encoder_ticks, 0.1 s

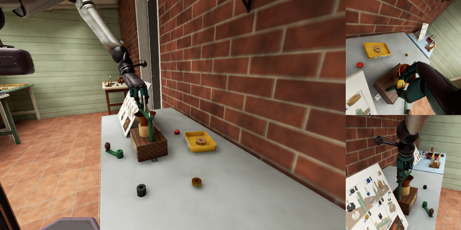R joints -16 63 -38 105 -12 17 101, 468 -217 189, 1 0 -100, -5 -100 0, 21, tips 14 27 124, 24 63 125, 7 62 125, -10 43 56, -22 41 51. Torso joints 917. Base. Camera 98 -793 348, 67 68 -31, 71 -71 -2
1864,2760,1611,3246,1914,2247,3195,21,14,27,124,24,63,125,7,62,125,-10,43,56,-22,41,51,917,0,0,2048

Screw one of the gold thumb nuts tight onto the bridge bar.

1913,2797,1629,3079,2059,2590,3372,6,20,48,118,23,54,122,6,54,122,-10,43,56,-21,41,51,916,0,0,2048
